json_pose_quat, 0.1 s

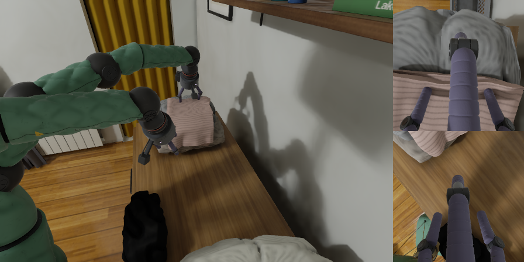R 271 551 212, -16 45 -88, 81 57 14, 64. L 102 916 186, -29 29 -91, 29 93 21, 92. Camera 632 164 645, -44 67 -59, 85 53 -3
{"right": {"position": [0.271, 0.551, 0.212], "rotation": [0.179, -0.430, -0.869, -0.170], "gripper": 0.064}, "left": {"position": [0.102, 0.916, 0.186], "rotation": [0.169, -0.129, -0.968, -0.130], "gripper": 0.092}}

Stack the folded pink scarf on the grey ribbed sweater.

{"left": {"position": [0.089, 0.927, 0.183], "rotation": [0.172, -0.129, -0.968, -0.131], "gripper": 0.091}}
